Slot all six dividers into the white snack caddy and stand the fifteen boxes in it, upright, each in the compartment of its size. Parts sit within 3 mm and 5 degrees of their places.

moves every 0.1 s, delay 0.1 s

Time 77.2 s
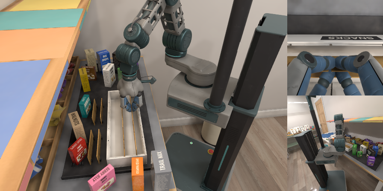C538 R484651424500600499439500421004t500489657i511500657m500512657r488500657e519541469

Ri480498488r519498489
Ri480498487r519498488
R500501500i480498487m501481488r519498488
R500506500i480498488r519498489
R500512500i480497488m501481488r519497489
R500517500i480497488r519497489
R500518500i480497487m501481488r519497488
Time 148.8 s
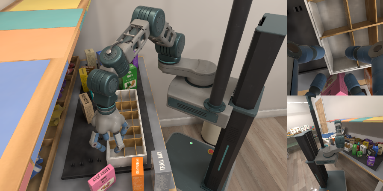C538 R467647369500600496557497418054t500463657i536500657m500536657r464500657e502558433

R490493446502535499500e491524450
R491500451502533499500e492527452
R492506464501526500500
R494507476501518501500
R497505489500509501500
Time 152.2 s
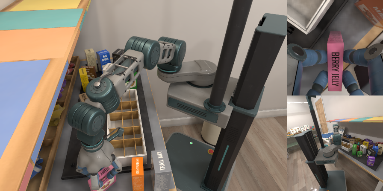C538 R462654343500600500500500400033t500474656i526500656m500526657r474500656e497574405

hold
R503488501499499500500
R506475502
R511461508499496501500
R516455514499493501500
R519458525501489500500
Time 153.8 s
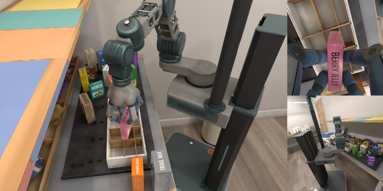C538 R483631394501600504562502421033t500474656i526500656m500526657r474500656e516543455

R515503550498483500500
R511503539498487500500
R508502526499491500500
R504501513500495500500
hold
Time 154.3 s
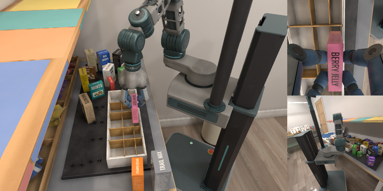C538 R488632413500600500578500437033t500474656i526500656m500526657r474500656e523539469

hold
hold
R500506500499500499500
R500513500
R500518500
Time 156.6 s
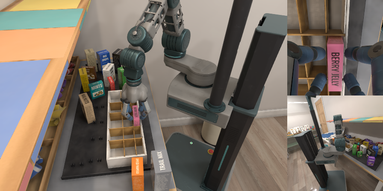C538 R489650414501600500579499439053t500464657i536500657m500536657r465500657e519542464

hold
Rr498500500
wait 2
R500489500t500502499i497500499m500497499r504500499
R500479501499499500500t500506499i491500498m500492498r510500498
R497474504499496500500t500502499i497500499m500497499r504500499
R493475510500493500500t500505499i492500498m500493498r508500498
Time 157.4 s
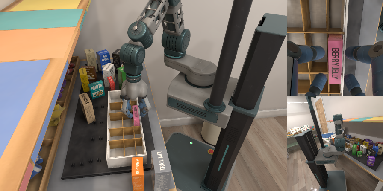C538 R489645415501600499580499440051t500465657i534500656m500535656r467500657e521541466

R483481521500488500500t500498501i504500501m500503501r495500501
R475488533501484499500
R470495543501484499500
R467499546501486500500m500502501
R468502547501487500500
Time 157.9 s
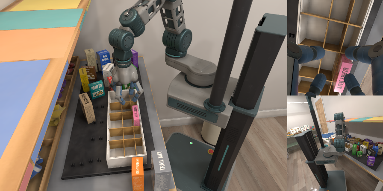C538 R476638432502600500593498462054t500464657i536500657m500536657r464500657e521539477

R468503548501489500500e493505516
R469504548500491500500e492508517
R470505549500493501500
R471505549500495502500
R473506550
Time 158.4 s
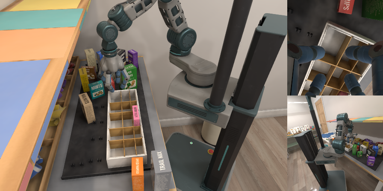C538 R460640457502600500597498477054t500464657i536500657m500537657r463500657e516542485

R478507550500504502500
R485509547500509502500
R493509537500512501500
R499508525500512500500
R501504512501508500500
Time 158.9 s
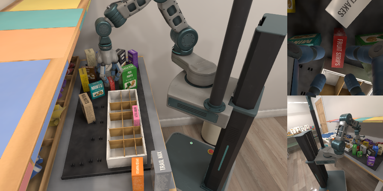C538 R453644478500600499594499466054t500464657i536500657m500537657r463500657e514543492

R501501504
hold
hold
R500508500
R500515500
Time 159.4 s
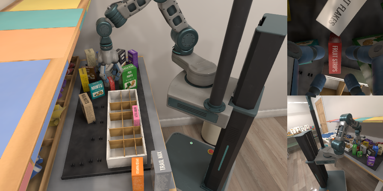C538 R453645480500600500592500461054t500464657i536500657m500537657r463500657e514543493

R500518500
R500515500
R500508500
hold
hold
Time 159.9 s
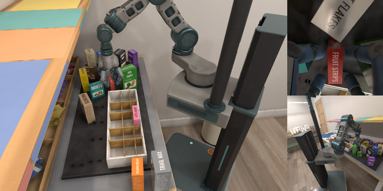C538 R453652479500600500592500461054t500464657i536500657m500537657r463500657e511546493

hold
Rt500505500i496500500m500496500r504500500
hold
Rt500505500i496500500m500496500r505500500
Rt500505500i496500500m500496500r504500500
Rt500505500i496500500m500496500r504500500
Rt500505500i496500500m500496500r504500500
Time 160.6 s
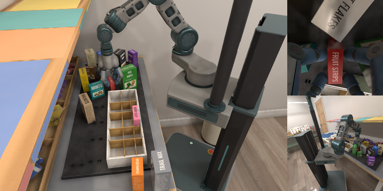C538 R453651479500600500592500461043t500470658i532500657m500532657r468500657e511546493

Rt500505500i496500500m500496500r504500500
Rt500500499i501500500m500496500r504500500
Rt500499499m500501500r502500500
Rt500506497i492500497m500492497r507500497
Rt500512496i483500494m500485494r514500494
Rt500516494i477500490m500478490r521500490
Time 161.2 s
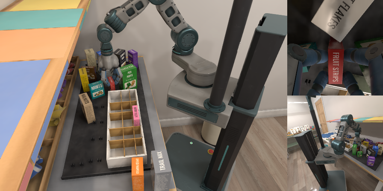C538 R453651479500600500592500461036t500474657i529500657m500528657r473500657e511546493

Ri479500491
hold
hold
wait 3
R499490499
R498479498500499501500
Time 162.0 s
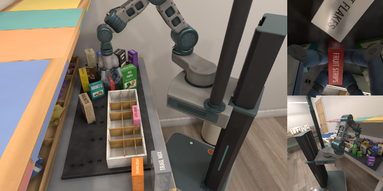C538 R453651479500600500592500461033t500475656i528500657m500527657r474500656e511546493

R499467496501499501500
R503461493
R510462485501503500500
R518469477501507500500
R526479468501510499500
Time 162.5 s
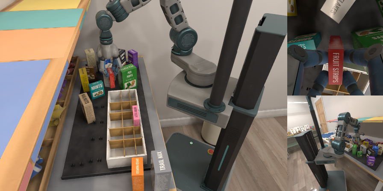C538 R457633473499600502591502458032t500475656i528500657m500527657r474500656e521539492

R530486462500510499500
R531490459500510499500
R532492458500509499500
R532494458499507499500
R532495458499506499500
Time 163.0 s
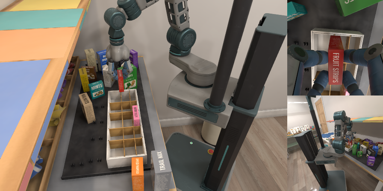C538 R473627453500600502582502443032t500476656i528500657m500527657r474500656e529536488

R531496461499505499500i480501491m499481491r518501492
R528497464498503500500
R522497472498502500500
R515497481
R508499491
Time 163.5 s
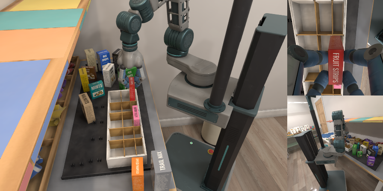C538 R485625436499600500579501438032t500476656i528500657m500527657r475500656e532534486

R503500497
hold
hold
hold
R499507498500500499500i480501491m499481491r517501492
R499514497501499499500i480501491m499481491r517501492
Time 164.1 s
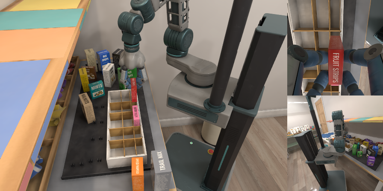C538 R486625435500600500579500438032t500476656i528500657m500527657r475500656e532534485

R499520497i480501491m499481491r517501492
R500522499i480501491m499481491r517501492
R501520500500500500500i480501491m499481491r517501492e496505494
R500517501i480501491m499481491r517501492e497506495
R500517500i480501490m499481491r517501492
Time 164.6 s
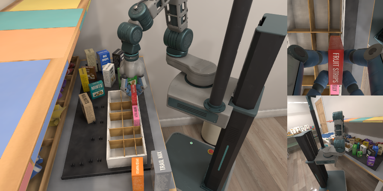C538 R486636434501600501579500439032t500476656i528500657m500527657r475500656e528537481

R500520500i480502490m499481491r517502492
R500524500i480502490m499481491r517502492
R500525500i480502491m499481491r517502492
R500521500i480502491m499481491r517502492
R500514500i480502491m499481491r517502492
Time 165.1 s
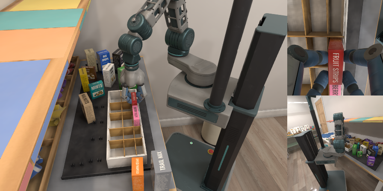C538 R486646434501600501579500439032t500476656i527500657m500527657r475500656e525539477

R501507501i480502491m499481491r517502492
Ri480502491m499481491r517502492
Ri480502491m499481491r517502492
Ri480502491m499481491r517502492
Ri480502491m499481491r517502492
Rt500507497i490501496m499490496r509501497
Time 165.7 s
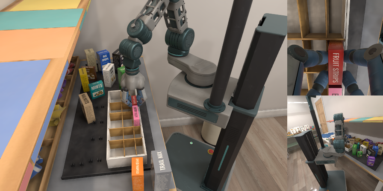C538 R486650435501600501579500439034t500475657i529500657m500528657r474500657e523540476

R500499500t500501500i500500499m500499500r501500500
Rt500498500i502500500m500502500r498500500
Rt500496500i504500500m500504500r496500500
Rt500491500i507500500m500508500r492500500
Rt500489500i509500500m500509500r490500500
Rt500492500i507500500m500507500r493500500
R500498500t500497500i502500500m500502500
R500491500i499500500r500500501
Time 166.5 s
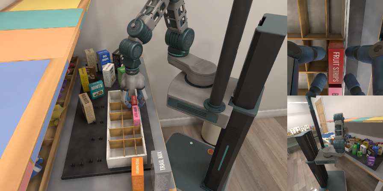C538 R486650435501600501579500439054t500464657i537500657m500537657r464500657e523540476

R499484500t500501501
R496479502500503500500
R492479505500507500500i499500501
R481483513499513500500
R470488522499518500500
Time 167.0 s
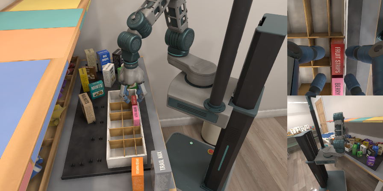C538 R484641436501600501575500434053t500464658i536500657m500536657r464500658e526538480

R459494531498523501500
R453499536498527501500
R450503539498530502500
R449504539499531502500
R450505538499532503500
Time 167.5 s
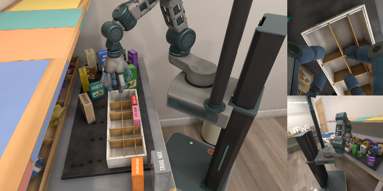C538 R461640453499600497538498407053t500464658i536500658m500536657r464500658e517541485

R451506537498533503500
R456507533498531502500e476514509
R462507528498527501500e477515508
R472506520499520501500e482512505
R481505513500513501500
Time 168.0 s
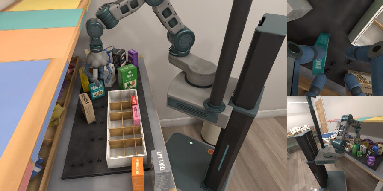C538 R440643469495600496489496401053t500464658i536500658m500536657r464500658e506546489

R490503506500507501500
hold
hold
hold
hold
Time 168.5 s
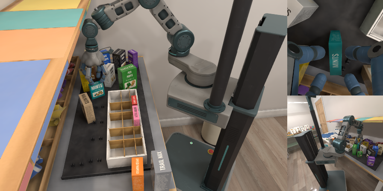C538 R435644473494600496476495403053t500464658i536500658m500536657r464500658e502549489

R500509500
R500517499500499500500
R499520499
R499516499
R499509500
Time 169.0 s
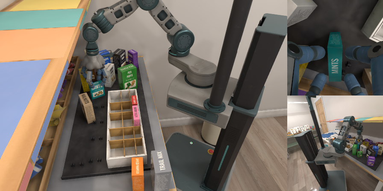C538 R434650472494600496477495403053t500464658i536500658m500536657r464500658e500551489

hold
hold
hold
Rt500506500i494500500m500496501r506500500
hold
Rt500506500i494500500m500496501r506500500
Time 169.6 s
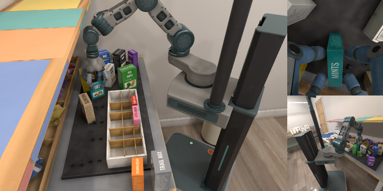C538 R434652472494600496477495403047t500468658i532500658m500534658r468500658e499551488

Rt500506500i494500500m500494500r506500500
Rt500506500i494500500m500494500r506500500
Rt500501500i499500500m500494500r506500500
Rt500504498i495500498m500496498r505500498
Rt500509496i487500495m500488495r512500495
Rt500514493i479500490m500480490r519500490
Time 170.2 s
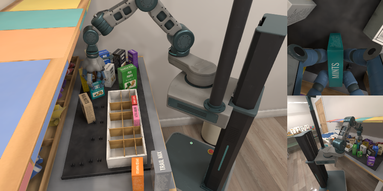C538 R434652472494600496477495403038t500473658i529500658m500529658r473500658e499551488

Rt500515493i477500488m500478489r521500489
Rt500514494i478500489m500479490
hold
hold
R502492499500499501500
R505482497501496503500
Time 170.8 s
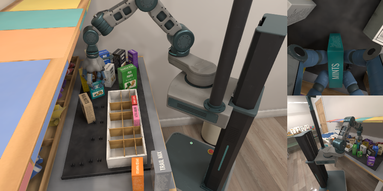C538 R434651472494600496478495403034t500475657i527500657m500527657r475500657e500551489

R514470491501492505500
R522463483502488506500
R526461474502485503500
R527465467503485500500
R527474459503486497500
